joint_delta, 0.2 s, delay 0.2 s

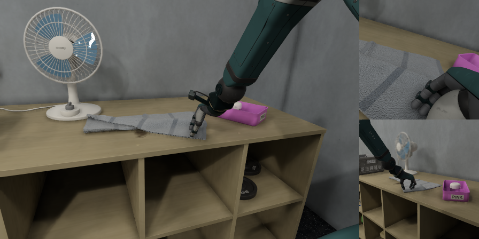R joints 0 35 109 -10 32, 677 28 697, 22 32 -92, 90 -42 7, 29, tips 15 25 124, 22 68 126, 4 69 125. Torso joints 399. Camera 14 336 993, 88 -34 -34, -35 -94 4

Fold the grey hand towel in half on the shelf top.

R502504500490498488t500505500i500493500m500494500
